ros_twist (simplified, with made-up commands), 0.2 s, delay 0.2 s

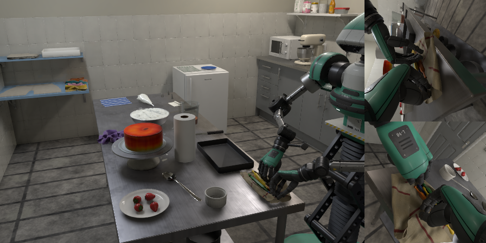R 453 -1 861, 5 2 -100, 93 37 5, 3, tips 15 38 125, 21 55 125, 4 56 125, -13 56 122, -27 58 109. L 491 104 857, 59 -1 -81, 0 100 0, 2, tips 15 -38 125, 21 -54 125, 4 -56 125, -12 -56 121, -28 -58 109. Base. Camera 1228 1047 1594, -31 -89 -34, -94 33 -1

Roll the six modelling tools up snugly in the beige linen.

right_twist: {linear: {x: -0.002, y: -0.010, z: -0.017}, angular: {x: 0.00, y: 0.00, z: 0.00}}
right_gripper: {position: 0.003}
right_thumb: {thumb_x: 0.000, thumb_y: 0.000, thumb_z: 0.000}
right_index: {index_x: 0.000, index_y: 0.000, index_z: 0.000}
right_middle: {middle_x: 0.000, middle_y: 0.000, middle_z: 0.000}
right_ring: {ring_x: 0.000, ring_y: 0.000, ring_z: 0.000}
right_little: {little_x: 0.000, little_y: 0.000, little_z: 0.000}
left_twist: {linear: {x: 0.000, y: 0.000, z: 0.000}, angular: {x: 0.00, y: 0.00, z: 0.00}}
left_gripper: {position: 0.005}
left_thumb: {thumb_x: 0.000, thumb_y: 0.000, thumb_z: 0.000}
left_index: {index_x: 0.000, index_y: 0.000, index_z: 0.000}
left_middle: {middle_x: 0.000, middle_y: 0.000, middle_z: 0.000}
left_ring: {ring_x: 0.000, ring_y: 0.000, ring_z: 0.000}
left_little: {little_x: 0.000, little_y: 0.000, little_z: 0.000}
cmd_vel: {linear: {x: 0.000, y: 0.000}, angular: {z: 0.00}}
